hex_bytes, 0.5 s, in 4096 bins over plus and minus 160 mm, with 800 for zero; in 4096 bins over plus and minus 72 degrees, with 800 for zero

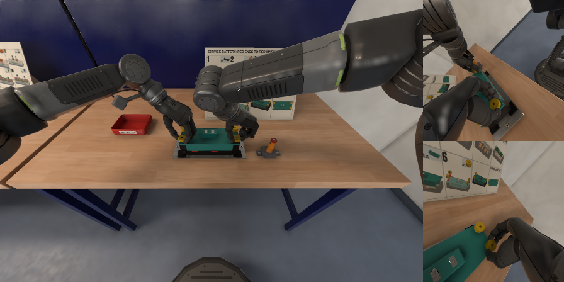R 87 331 343, 0 100 0, 90 0 44, 19, tips 16 29 124, 24 63 125, 6 62 125, -10 40 64, -21 39 58. L -100 331 342, -1 100 0, -98 -1 21, 17, tips 14 -31 124, 24 -62 125, 6 -64 125, -10 -40 61, -21 -39 55. Base. Head 0 36. Camera 413, 0 71 70, 100 0 0

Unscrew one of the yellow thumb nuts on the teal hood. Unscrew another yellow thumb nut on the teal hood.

8028028037FE8002C1F898058257F27F97C97EF7FF7E77F78017FF7CA8018067DF7F67EE8037FE80A2BEFA080080080080080D7FA8008008007FC7FD7D07F87FF7F0800800800800800
